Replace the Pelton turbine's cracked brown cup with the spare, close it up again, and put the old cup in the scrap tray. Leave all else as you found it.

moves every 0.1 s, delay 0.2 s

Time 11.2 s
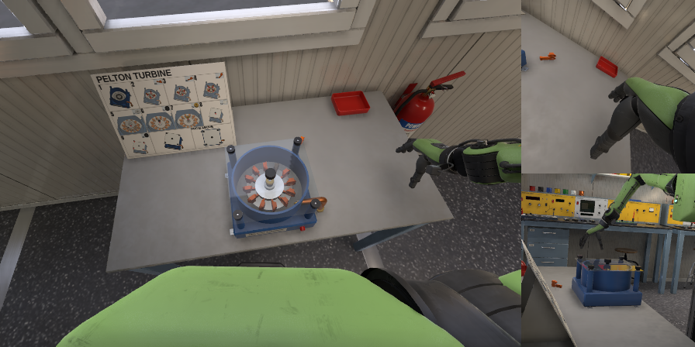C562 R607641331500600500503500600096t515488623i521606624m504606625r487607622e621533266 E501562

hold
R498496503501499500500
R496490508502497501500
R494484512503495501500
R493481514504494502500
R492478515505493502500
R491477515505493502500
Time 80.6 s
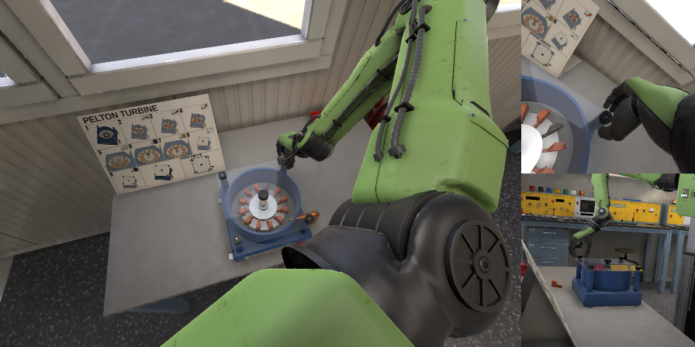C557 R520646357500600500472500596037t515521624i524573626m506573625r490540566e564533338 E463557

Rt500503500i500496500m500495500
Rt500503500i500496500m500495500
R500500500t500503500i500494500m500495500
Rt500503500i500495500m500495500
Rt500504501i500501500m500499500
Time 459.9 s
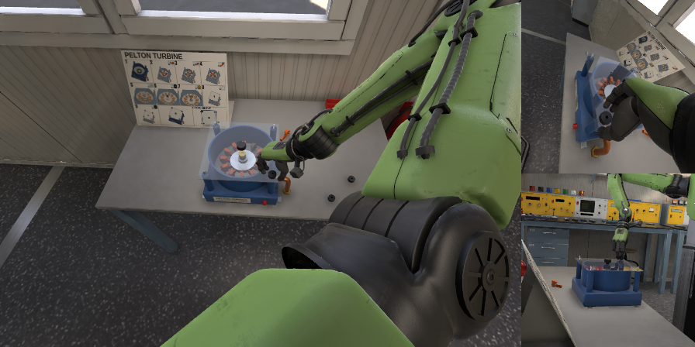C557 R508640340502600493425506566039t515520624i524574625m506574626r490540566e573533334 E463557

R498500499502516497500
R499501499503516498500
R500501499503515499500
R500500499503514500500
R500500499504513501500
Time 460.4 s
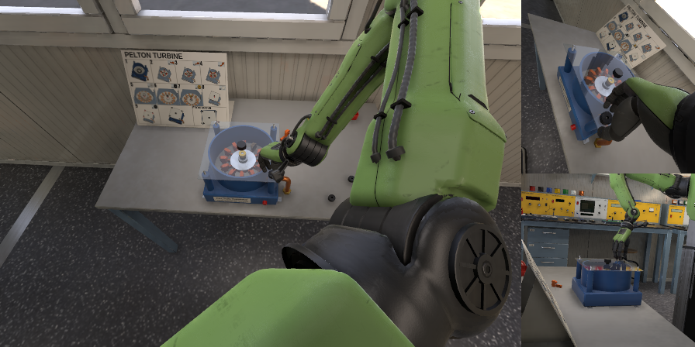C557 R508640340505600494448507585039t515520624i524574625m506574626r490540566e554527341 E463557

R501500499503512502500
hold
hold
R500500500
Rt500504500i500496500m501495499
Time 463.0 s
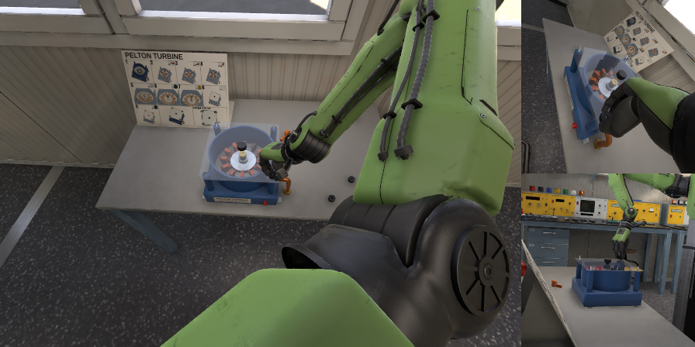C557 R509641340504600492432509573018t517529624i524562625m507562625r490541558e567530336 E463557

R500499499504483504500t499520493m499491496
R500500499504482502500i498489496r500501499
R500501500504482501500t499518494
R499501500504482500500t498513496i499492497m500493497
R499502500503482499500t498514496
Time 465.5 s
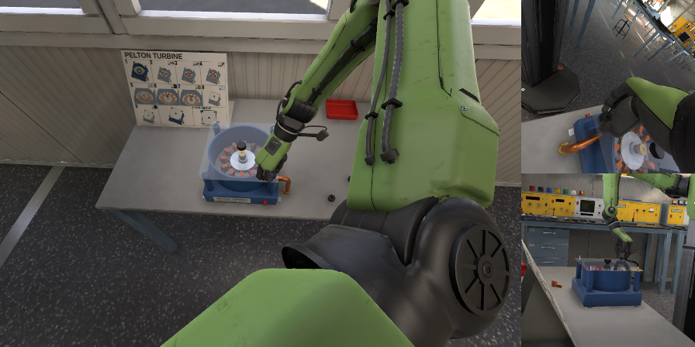C557 R510641339505599510427510432017t515530624i524562625m506562625r490543555e549524341 E463557

hold
Rt499513496i499494498m500494498
Rt500503500i500498500m500499500
Rt500499500i500501500m500501500
Rt500498500i500502500m500502500
Rt500497500i500504500m500504500
Rt500496500i500506500m500506500r500500501
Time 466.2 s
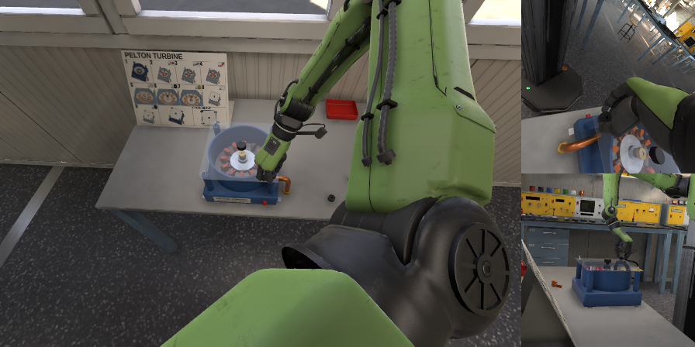C557 R509640339505599510429511431021t516527625i524563625m506564625r490543555e548523341 E463557

Rt499492500i500510500m500509500r500499505
Rt499494500
Rr500499505
Rr500499505
R500500500500502500500r500499505
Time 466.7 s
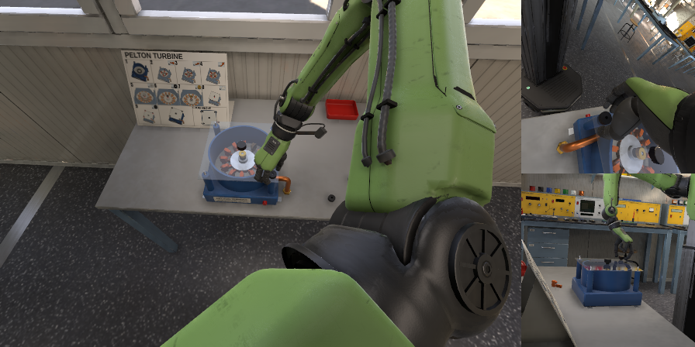C557 R509640339505599510429511431039t515520625i524574625m506573625r490542560e548523341 E463557

R500500500500507500500r500499504
R500500500501511501500
R500500500501514501500
R500499500500515502500
R500499500499515502500
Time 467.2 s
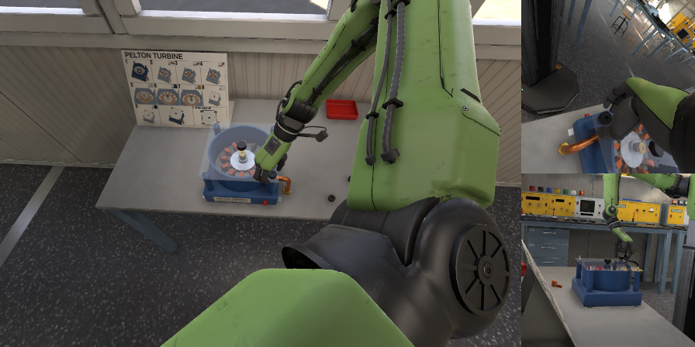C557 R509640339506599510420511441040t515519625i524574625m506573625r490540566e553524340 E463557

R500500500499515502500
R500500500499516502500
R500500501499517502500
R500500501498517503500
R500500501498517503500
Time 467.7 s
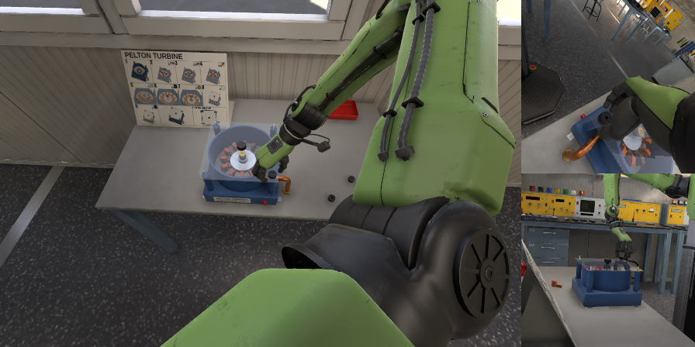C557 R509640339505600506406507467040t515519625i524574625m506573625r490540566e563527337 E463557

R501501500497517503500
R500501500497518502500
R500501500497518502500
R500501500498518502500
R500502500499518501500
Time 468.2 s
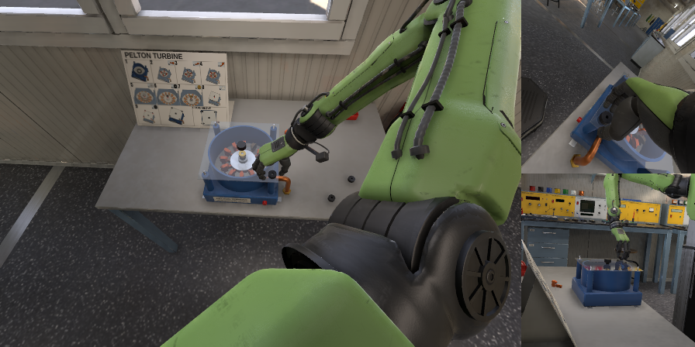C557 R509641339501600500400501499040t515519625i524574625m506573625r490540566e573532333 E463557

R500502500500519500500
R500501500501519500500
R500499499502518500500
R500498500500518500500
R500498500498518500500
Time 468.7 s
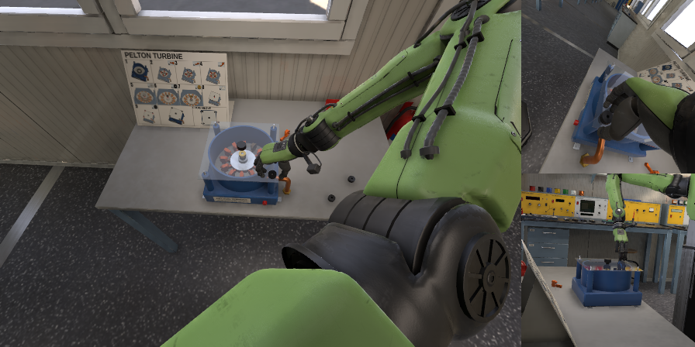C557 R509641340500600500405500532040t515519625i524574625m506573625r490540566e580536330 E463557

R500498501496518500500
R500498501496518499500
R499499501496517498500
R499499500497517497500
R499500500498517495500
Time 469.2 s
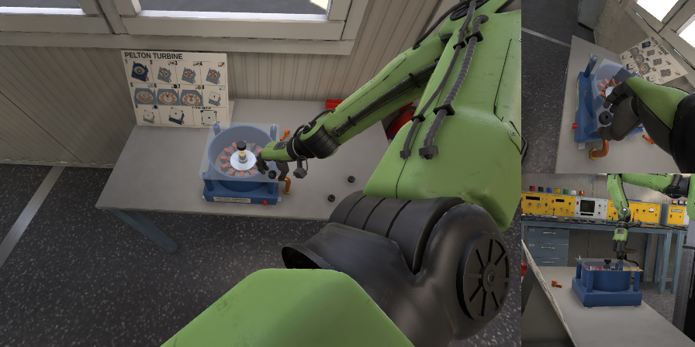C557 R508640340501600494421504561040t515519625i524574625m506573625r490540566e576534332 E463557

R499500500500517495500
R499501500501516496500
R499500499502515498500
R500500499503515499500
R501500498504514500500
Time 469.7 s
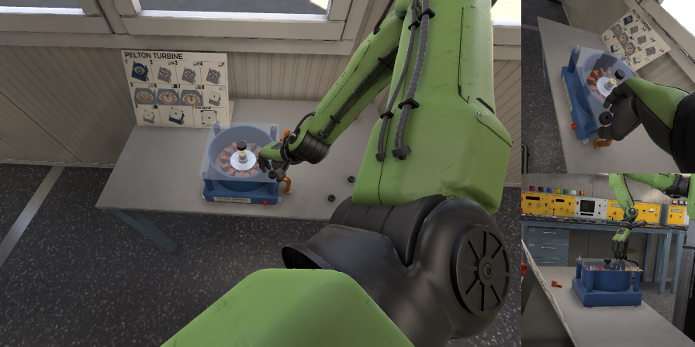C557 R508640340505600493443508582040t515519625i524574625m506573625r490540566e558528339 E463557

R501500498504514501500
R500500499503512502500
hold
hold
R501500500500500500500
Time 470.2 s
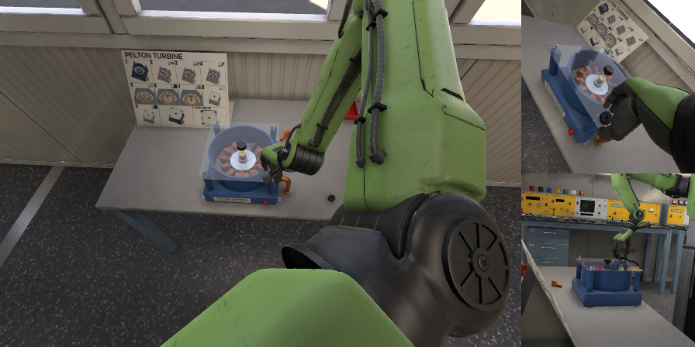C557 R508640340502600498462503592040t515519625i524574625m506573625r490540566e546528343 E463557

Rt500506500i499495500m501495500
hold
Rt500505500m500495500
Rt500505500i500496500m500495500
Rt500504500i500496500m500495500
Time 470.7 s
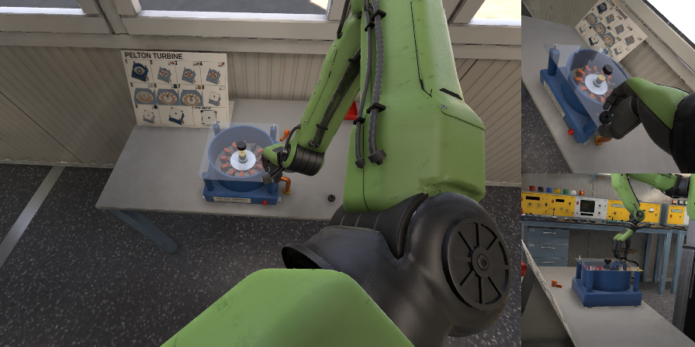C557 R509641340502600498462503592030t515525625i523570625m507569625r490540566e546528343 E463557

Rt500505500i500496500m500495500
Rt500505500i500496500m500495500
Rt500500499i500496500m500497500
R499500500500499499500t500499499i500498500m500500499
R499500500498494498500t501509498i500498499m500496498
R499500500497489498500t502518496i499495498m499493497r500500497
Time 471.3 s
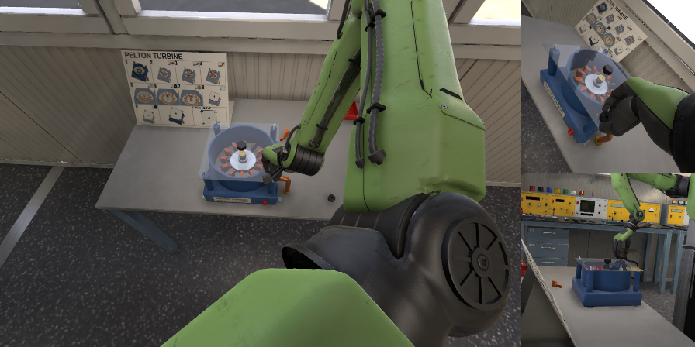C557 R508640340502600498462502592021t515528625i524564626m507563626r490540566e546528343 E463557

R500500500496486498500t502524492i499491497m499489496
R500500500496485499500r500500497
R499499501496485501500t501521493r500500497
R499499501497485502500t500517495i499493498m500492497
R500499500499484504500t500517495i499494498r500500497
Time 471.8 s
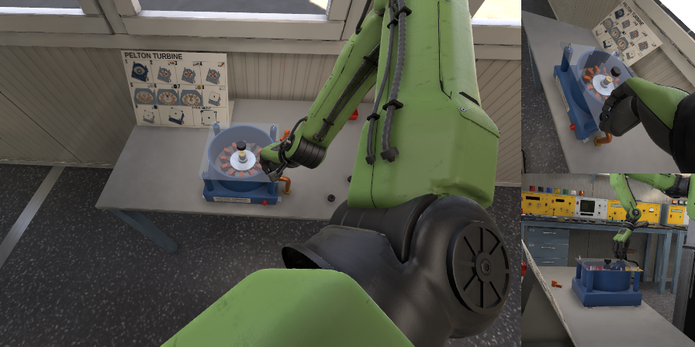C557 R508641340506600493443509582017t516531624i524563625m506562625r490540563e559528339 E463557

R500499499500483504500r500500497
R500500499502483505500t499516495i499495499m500494498
R500500499503483504500r500501497
R500500499504483502500t499515495
R499501499504482501500t499516495i499494498m500492497
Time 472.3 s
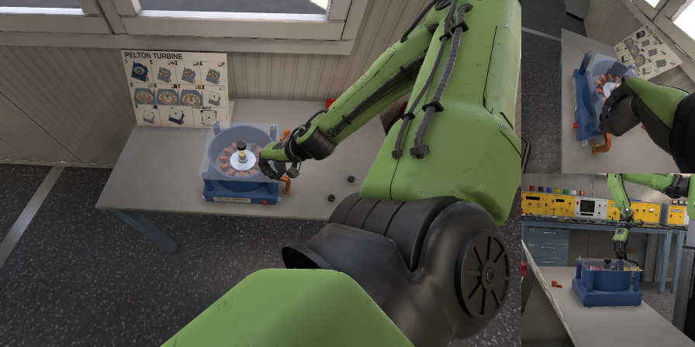C557 R508640340501600494421504561018t516530624i524563625m506562625r490540558e577535331 E463557

R498502500504482500500r500501499
R499502500502481500500t500518495i499493498r500502499
R499502500500481500500t500521493m500491496
R500502501499482500500t501522492
R500501501499482500500i499493498
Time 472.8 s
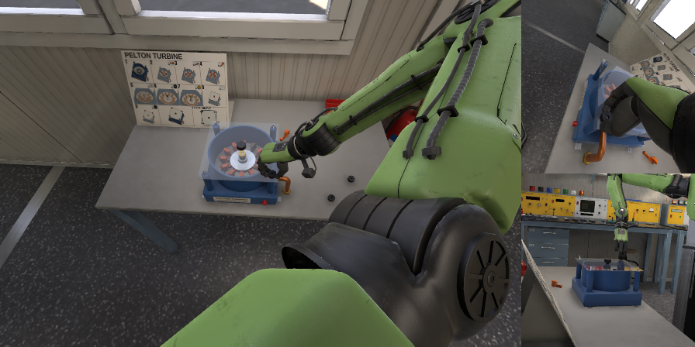C557 R508641340500600501405500532017t515530624i524562625m505562625r490543556e579536331 E463557

R500500501499481500500t501522493
R500499501501481499500
R499499500502482498500
R499499500503482497500
R499499499503482497500
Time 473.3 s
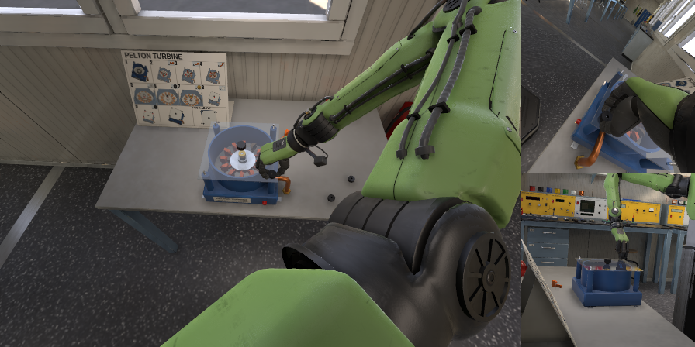C557 R509641339500600501400500498017t516530624i524562625m505561625r490543555e573532333 E463557

R499499499503482497500
R499499500502483497500
R499499500502483497500
R499499499502483497500
R499499499501484497500
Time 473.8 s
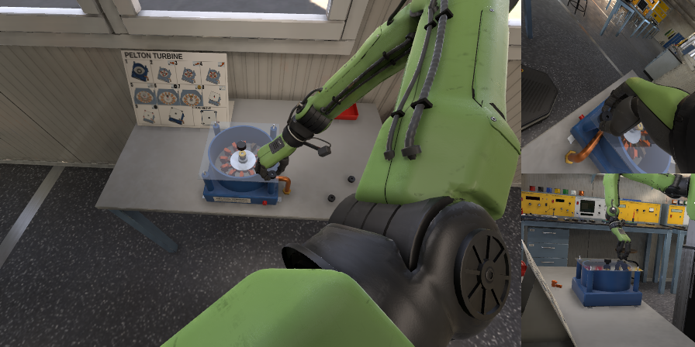C557 R509641339504600506406506466017t516531624i524563625m505562625r490543555e563527337 E463557

R499499499501485498500t499521493i498491497
R499499499501485498500t499520493i498492497
R499499500500485498500t498515495i498494498m501493498
R499499500500486498500t498516494i499494498
R499500500500488499500t498515495i499494498
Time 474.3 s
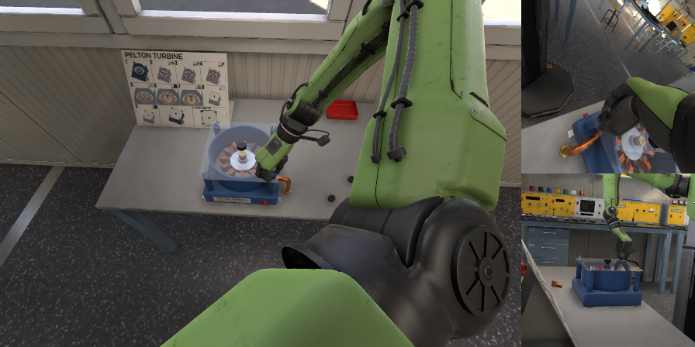C557 R510641339505599509418510443017t515530624i524563625m505562625r490543555e554525340 E463557

Rm500493497
hold
R499500500500500499500
hold
hold
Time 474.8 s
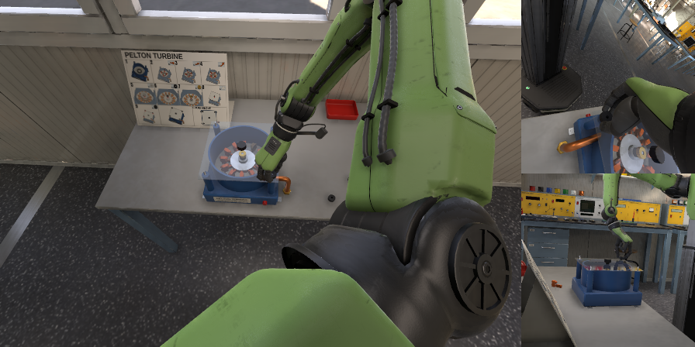C557 R510641339505599510428510431018t515530624i524563625m506563625r490543555e548524341 E463557

hold
Rt499514496i499495499m500494498
Rt500506498i500498499m500497499
Rt500499500i500501500m500501500
Rt500498500i500502500m500502500
Rt500497500i500503500m500503500
Rt500497500i500504500m500504500
R500500500t500492500i500509500m500510500r500499503
Rm500508500r500499505
Ri500504501r500499505
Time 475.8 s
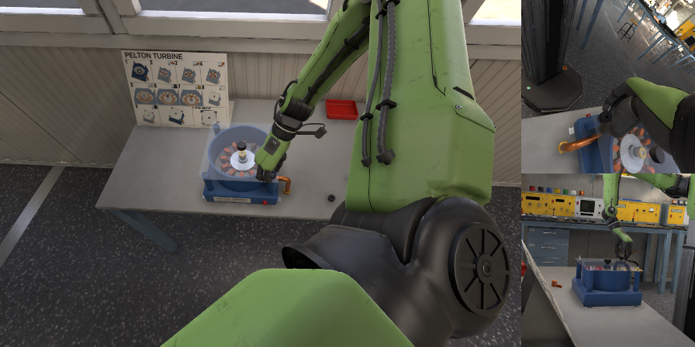C557 R510640339506599510429511431025t515526624i524567625m506566625r490543555e548523341 E463557

Ri500501501r500499505
Rr500499505
R500500500500504501500r500499504
R500500499501509501500r500499503
R500500499501513501500
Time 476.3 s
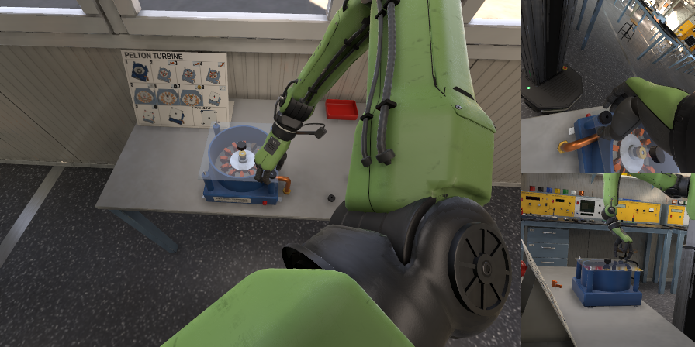C557 R510641339506599510428511431039t515520624i524574626m506574625r490541564e549524341 E463557

R500499500500514501500
R500499500500515502500
R500500500500515502500
R500500500499516502500
R500499500498516502500
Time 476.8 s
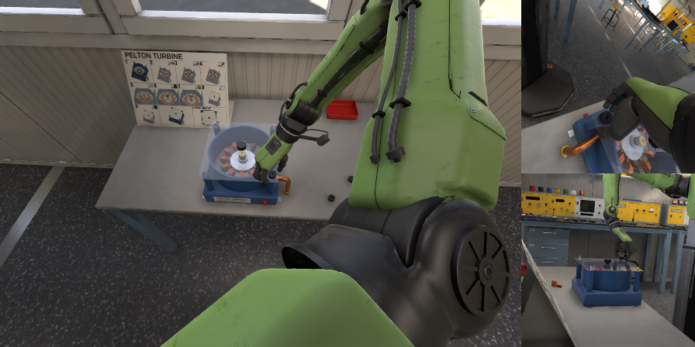C557 R509640339505599509413509451040t515519624i524574626m506574625r490540566e558526339 E463557

R500500500498516503500
R500500500498517503500
R500501501498518503500
R500501501497518502500
R500501501497518502500
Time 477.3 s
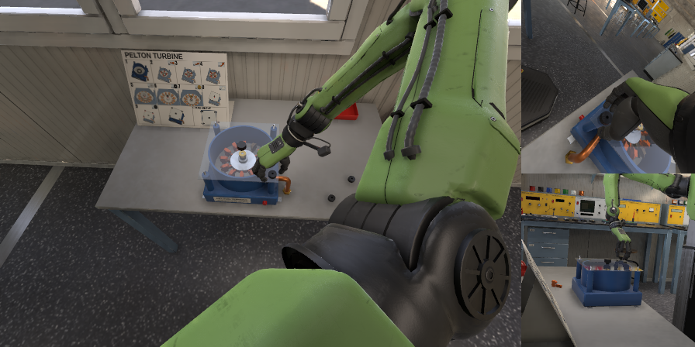C557 R509640339503600504402504479040t515519624i524574626m506574625r490540566e569530335 E463557

R500501501497518502500
R500502500498518502500
R500502499499518501500
R499501499501518500500
R499500500502519499500
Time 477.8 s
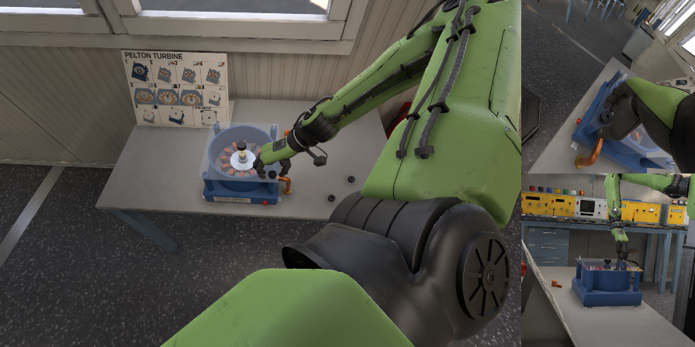C557 R509641340500600499401500512040t515519624i524574626m506574625r490540566e577535331 E463557

R499499500501519500500
R500498500499518500500
R500498500497518500500
R500498500496518500500
R500498501496518499500
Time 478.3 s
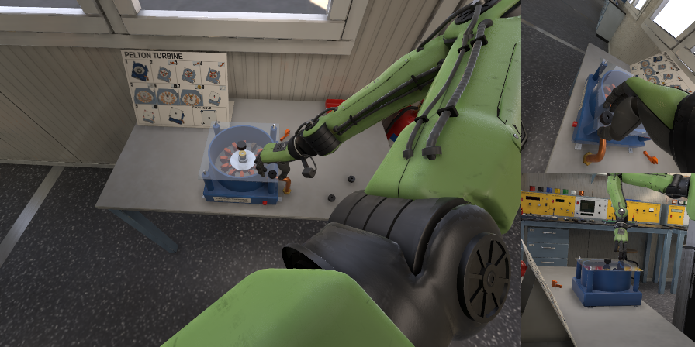C557 R508641340500600499411501545040t515519624i524574626m506574625r490540566e579536330 E463557

R500499500496517497500
R500500500497517496500
R499500500499516495500
R499500500501516495500
R499500500502516497500
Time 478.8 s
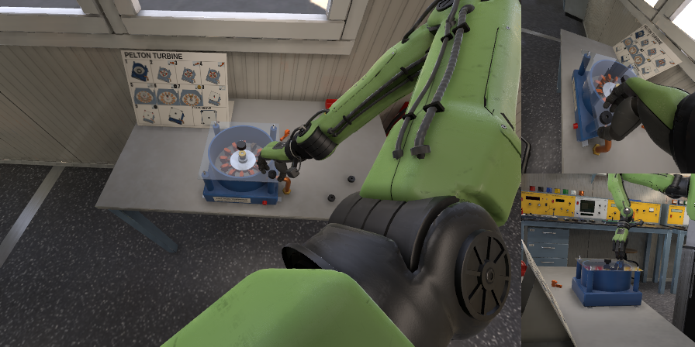C557 R508640340503600492430507571040t515519624i524574626m506574625r490540566e568530336 E463557

R499500500503515498500
R500500499503514500500
R500500499503514501500
R500500499504514502500
R500500499503509501500
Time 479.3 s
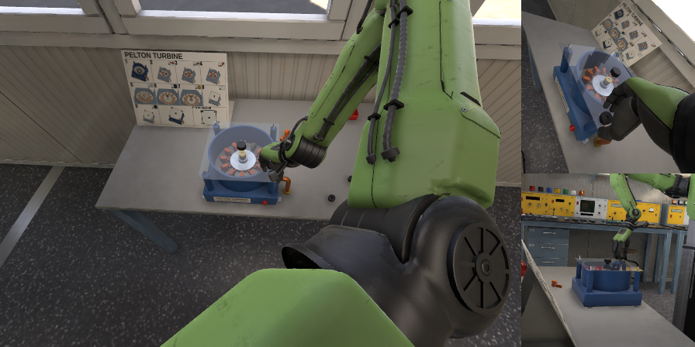C557 R508640340504600495452506588040t515519624i524574626m506574625r490540566e551527341 E463557

hold
R500500500500501500500
Rt500502500i500497500m500498500
Rt500505500i500494500m500495500
Rt500505500i500494500m500495500
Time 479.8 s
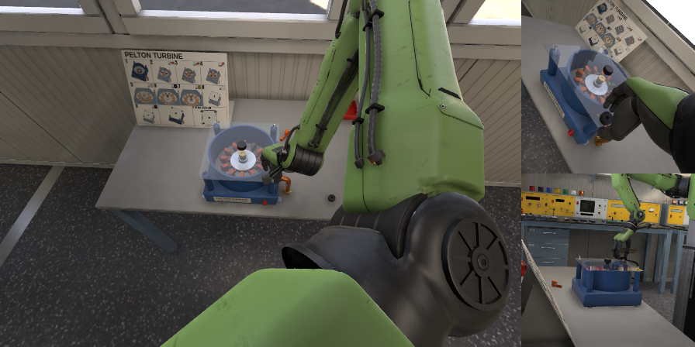C557 R508640340502600498462502593040t515519624i524574626m506574625r490540566e545528343 E463557

Rt500505500i500493500m500495500
Rt500504500i500493500m500495500
Rt500504500i500493500m500495500
Rt500505500i500493500m500495500
Rt500505500i500498499m500495500
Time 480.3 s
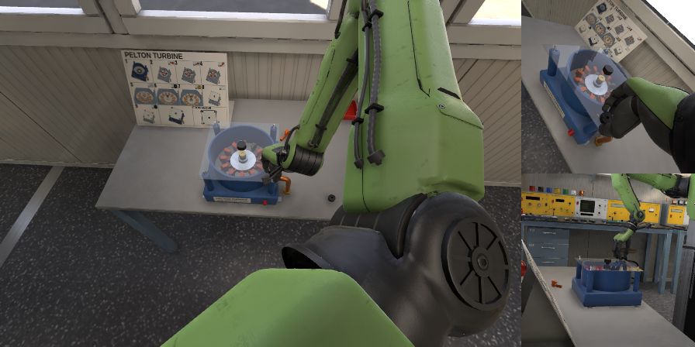C557 R508640340502600498462502593024t515526625i524563626m506566625r490540566e545528343 E463557

Rt500500499m500495500
R500500500499496499500t501507498i499494498m500498499
R500500500497491498500t501514496i498490498m500495497r500500497
R500500500496487498500t502517495i498489497m499494496
R500500500496486499500r500500497
